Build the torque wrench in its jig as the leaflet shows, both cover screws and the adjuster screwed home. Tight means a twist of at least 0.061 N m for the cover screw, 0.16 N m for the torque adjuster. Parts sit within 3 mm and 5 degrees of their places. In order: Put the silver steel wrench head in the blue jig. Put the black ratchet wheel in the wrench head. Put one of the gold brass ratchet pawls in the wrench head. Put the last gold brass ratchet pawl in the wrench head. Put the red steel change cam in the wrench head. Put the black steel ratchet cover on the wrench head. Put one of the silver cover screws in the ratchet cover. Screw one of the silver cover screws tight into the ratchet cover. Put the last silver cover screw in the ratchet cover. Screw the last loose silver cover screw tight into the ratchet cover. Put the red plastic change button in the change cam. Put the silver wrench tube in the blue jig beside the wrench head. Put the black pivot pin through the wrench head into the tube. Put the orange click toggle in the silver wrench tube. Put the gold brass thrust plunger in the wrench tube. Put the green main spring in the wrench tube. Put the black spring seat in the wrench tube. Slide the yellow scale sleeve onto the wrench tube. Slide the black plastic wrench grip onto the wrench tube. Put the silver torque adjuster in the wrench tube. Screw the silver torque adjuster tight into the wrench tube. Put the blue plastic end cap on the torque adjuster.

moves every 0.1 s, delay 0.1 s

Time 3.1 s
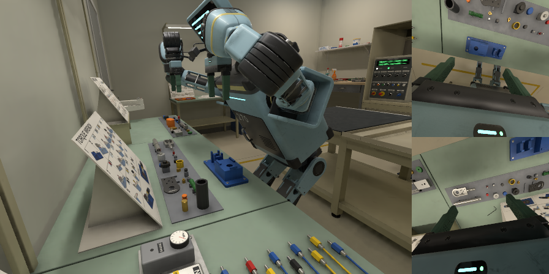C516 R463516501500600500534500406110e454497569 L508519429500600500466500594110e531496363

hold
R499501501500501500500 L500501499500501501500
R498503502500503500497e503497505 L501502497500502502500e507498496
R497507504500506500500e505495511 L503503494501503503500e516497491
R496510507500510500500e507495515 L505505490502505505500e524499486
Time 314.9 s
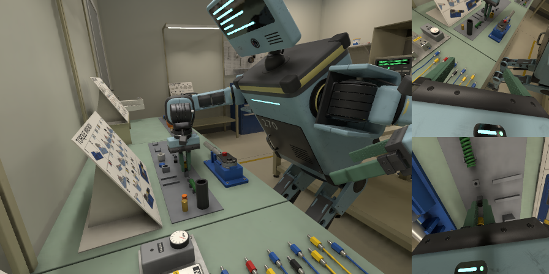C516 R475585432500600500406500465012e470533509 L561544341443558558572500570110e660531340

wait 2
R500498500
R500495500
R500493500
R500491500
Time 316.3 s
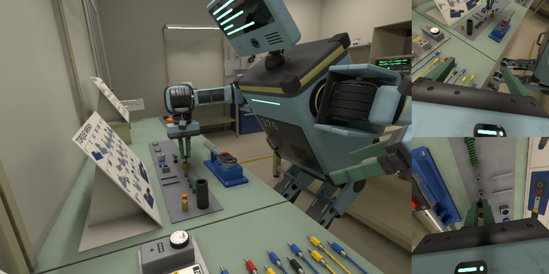C516 R476571433500600500406500465012e469527509 L561544341443558558572500570110e660531340

R523484511
R525487511
R526490511
R526491511
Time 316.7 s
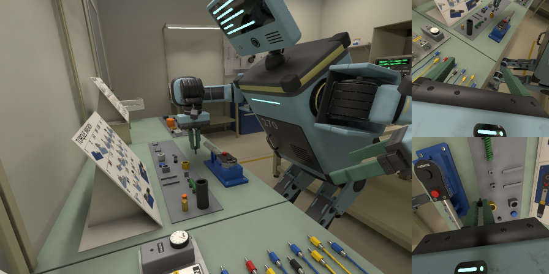C516 R486564438499600500406499465012e469522512 L561544341443558559572500570110e660530340

R526493510
R527496510
R528499509
R528501509
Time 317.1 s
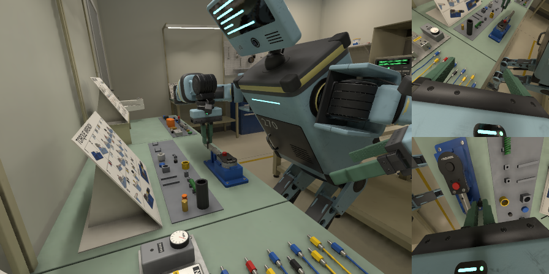C516 R498562443499600500406499465012e469521513 L561544341443558559572500570110e660530340

R526503508
R521505506
R512507503
R505507501
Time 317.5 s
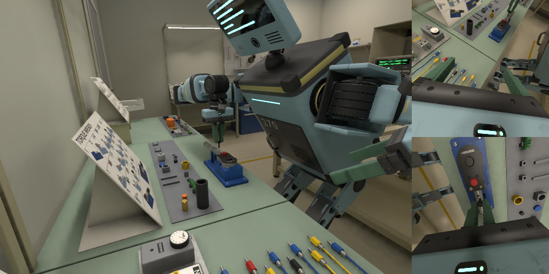C516 R508563446500600500406500465012e469522512 L561544341443558558572500570110e660530340

R501506500e500499500
R500504500e500498500
R500502500
R500502500
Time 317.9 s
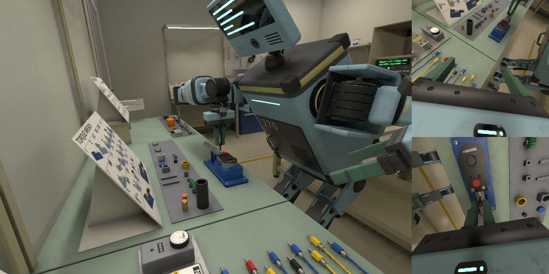C516 R509566446500600500406500465012e469522511 L561544341443558558572500570110e660531340

hold
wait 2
R500501500
R500503501
R500504501
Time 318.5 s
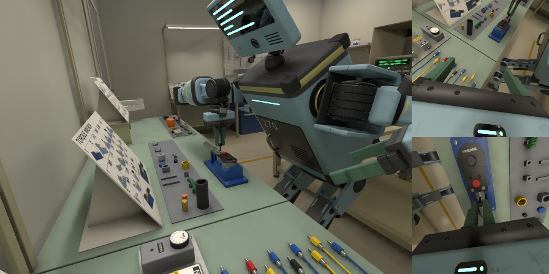C516 R509566446500600500406500465012e469523512 L561544341443558558572500570110e660531340

R500504500
R500503499
hold
hold
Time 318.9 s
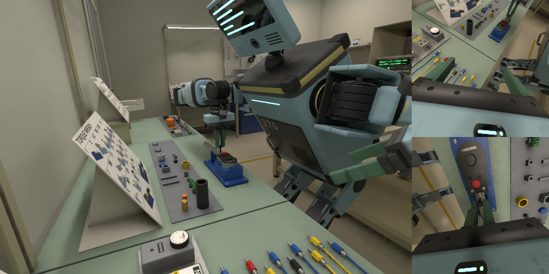C516 R509568447500600500406500465012e469524512 L561544341443558558572500570110e660531340

R500500500
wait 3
R500501500
hold
R500502500
hold
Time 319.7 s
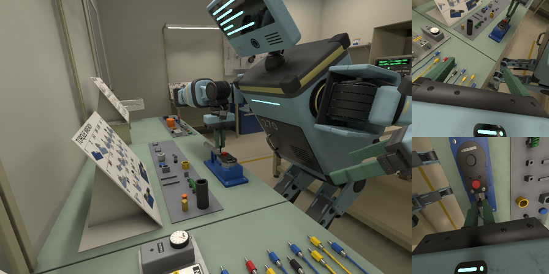C516 R509568446500600500406500465012e469524512 L561544341443558558572500570110e660531340

R500502500
R500502500
R500503500
R500503500
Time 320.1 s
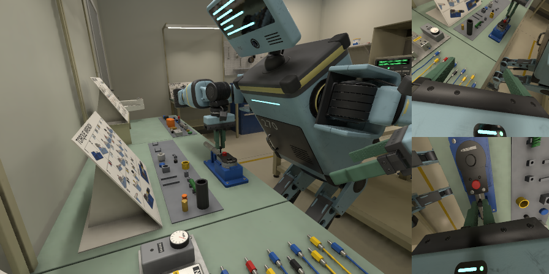C516 R509569446500600500406500465012e469525512 L561544341443558558572500570110e660531340

R500504500
hold
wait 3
R500500499
hold
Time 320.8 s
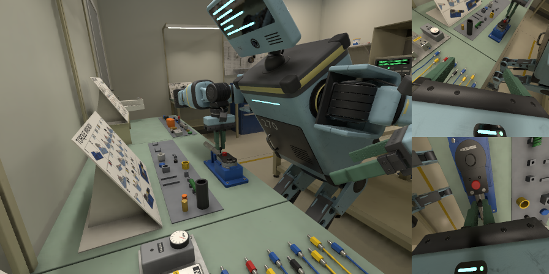C516 R509570447500600500406500465012e469525512 L561544341443558558572500570110e660531340

R501500499
hold
R500501500
R500502500
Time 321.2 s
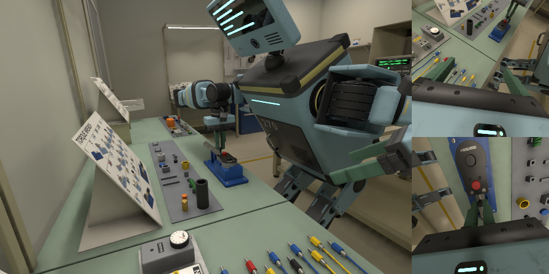C516 R509570446500600500406500465012e469525511 L561544341443558558572500570110e660531340

hold
R500502500
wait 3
R500502500
R500503500
R500503500
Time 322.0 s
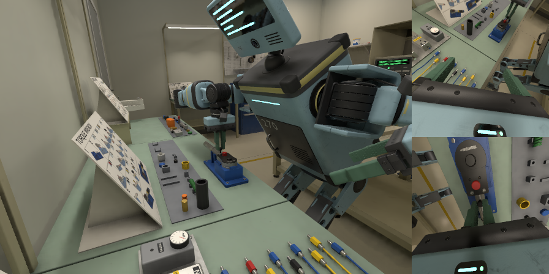C516 R509570446500600500406500465012e469525512 L561544341443558558572500570110e660531340

R500503500
R500504500
R500504500
R500504500
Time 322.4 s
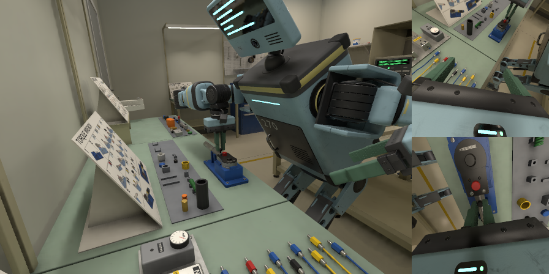C516 R509572446500600500406500465012e469526512 L561544341443558558572500570110e660531340

R500505500
R500505500
R500506500
R501507500
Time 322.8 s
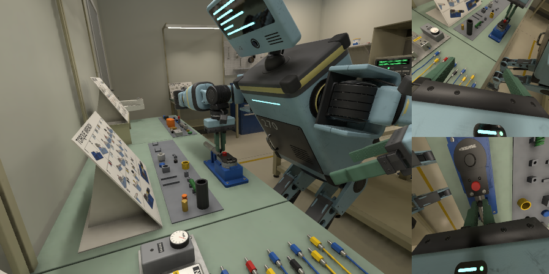C516 R509572446500600500406500465012e469527512 L561544341443558558572500570110e660531340

R501506500
R501505500
hold
hold
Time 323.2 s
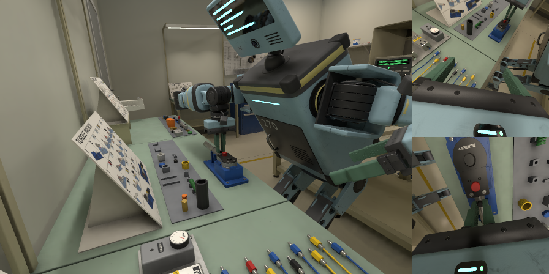C516 R509573446499600500406499465012e469527512 L561544341443558558572500570110e660531340

hold
R501505500
hold
R500506500
hold
R500506500
R500506500
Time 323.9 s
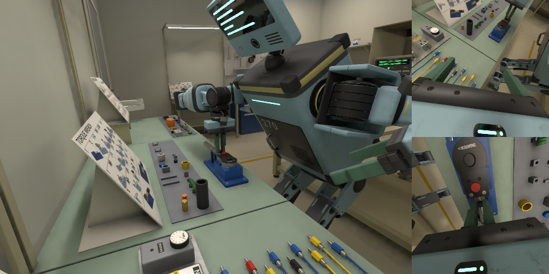C516 R509574446500600500406499465012e469528512 L561544341443558558572500570110e660531340

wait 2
R500504500
R501503501
R501501501
R501500500
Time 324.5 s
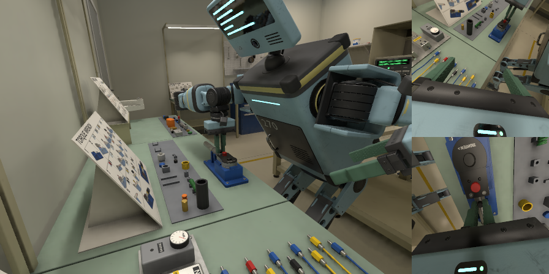C516 R509574446500600500406499465012e469528512 L561544341443558558572500570110e660531340

R501499500
hold
R501498500
hold
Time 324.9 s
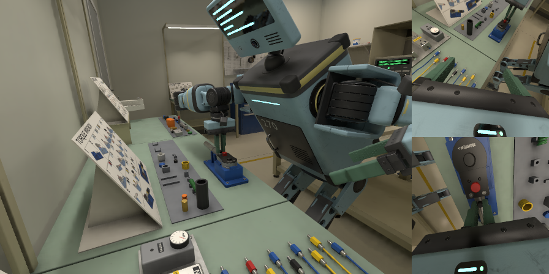C516 R509574446500600500406500465012e469528512 L561544341443558558572500570110e660531340

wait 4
R500499500
hold
R500500500
hold
R500500500500500500515
R500500500500500500507
hold
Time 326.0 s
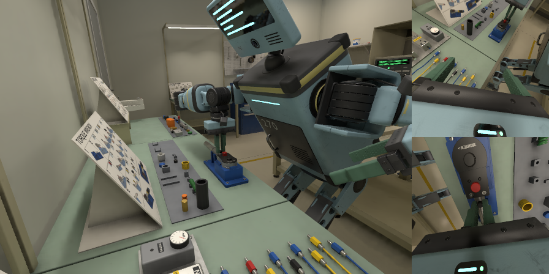C516 R509574446500600500406500465017e469528512 L561544341443558558572500570110e660531340

hold
hold
R500498500
R500496500
R500491500
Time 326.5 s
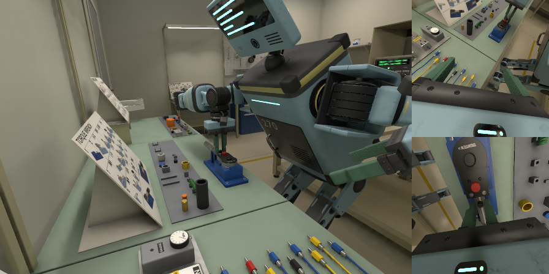C516 R509574446500600500406500465019e469528512 L561544341443558558572500570110e660531340

R500486500500500500505
R500481500
R500480500500500500497
R500487500
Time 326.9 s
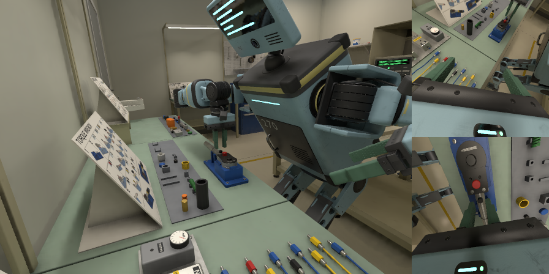C516 R509568446500600500406500465024e469524512 L561544341443558558572500570110e660531340

hold
R500500500
R500500500
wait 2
R499499499500499501500
R498498497500496501504
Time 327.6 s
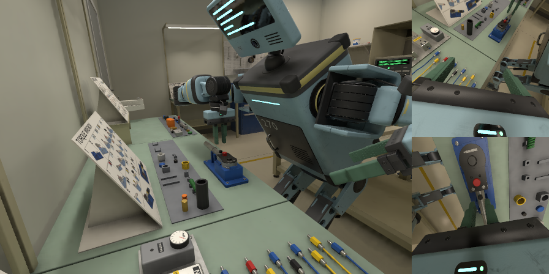C516 R509564447500600500406500465021e469522511 L561544341443558558572500570110e660531340

R496496495500492501500
R494494493501489501500e500492495
R493493492501487502500e500485495
R492492491500485502500e501481496
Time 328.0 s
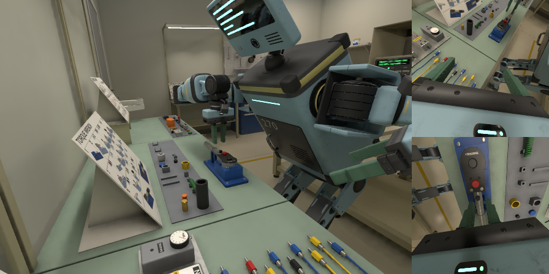C516 R507562444498600500411498455025e469520509 L561544341443558558572500570110e660531340

R491493490500484502500e501487495
R491494489500483502500e500494494
R491497488500483502500e500498492
R491498487500484502500
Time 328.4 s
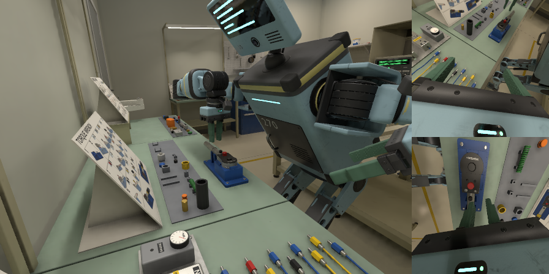C516 R504560440495600500425496434025e470515507 L561544341443558558572500570110e660531340

R491499487500484502500
R492502487500484502500
R492503488500484502500
R492504487500484502505
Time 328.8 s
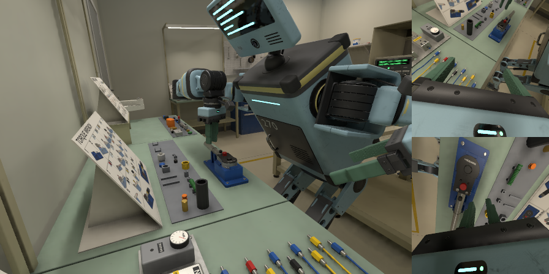C516 R500559434492600498443494418025e470515503 L561544341443558558572500570110e660531340

R492504488501484502500
R491503488501484502500
R491503488500484502497
R491503487500484502500
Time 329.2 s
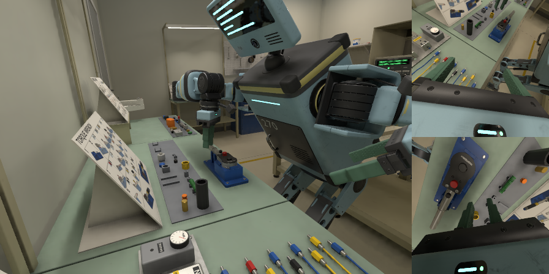C516 R497561428490599497466494406030e470516499 L561544341443558558572500570110e660531340

R491503487500484502500
R492503488500484503500
R492503488500484503500
R492503487500484502500
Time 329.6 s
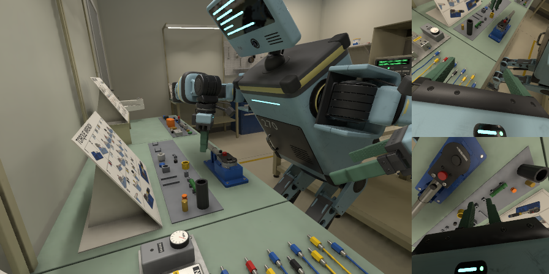C516 R493562423488599494491493401027e470517497 L561544341443558558572500570110e660531340

R492504487500484502505
R492504487500484502500
R492503487500484502500
R492502487500484502497
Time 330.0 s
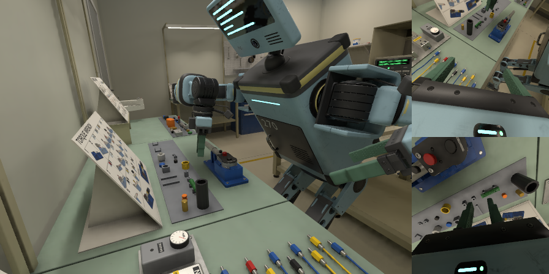C516 R490564417487599491516493401032e471518494 L561544341443558558572500570110e660531340

R493503488500484502500
R493504488500484502500
R492504488500484502500
R492504488500484502500
